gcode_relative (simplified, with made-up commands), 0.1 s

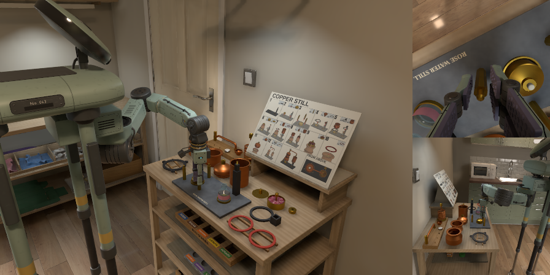R 529 -100 67, 0 0 -100, 43 90 -1, 23. Base. Camera -121 -1011 715, 56 74 -38, 80 -61 0

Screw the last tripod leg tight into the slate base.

G91 G1 X0.0 Y0.0 Z0.0 A-0.1 B0.2 C12.2 S23.1
